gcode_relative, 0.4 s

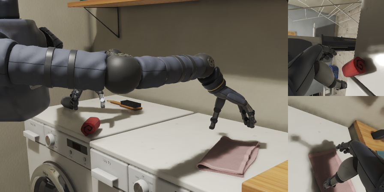R 691 107 84, -1 7 -100, 96 29 1, 96, tips 16 -12 123, 21 106 124, 4 106 125, -13 107 122, -28 104 102. L 199 305 101, 12 -58 -81, 98 20 0, 84, tips 15 3 124, 21 -96 125, 4 -96 125, -12 -97 122, -27 -96 107. Camera 519 -1024 405, -8 98 -20, 100 8 -3

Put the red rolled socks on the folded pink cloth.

T1 G91 G1 X-31.6 Y-50.3 Z30.5
T2 G91 G1 X8.2 Y-2.7 Z-39.4 A0.2 B0.3 C-2.7 S83.8
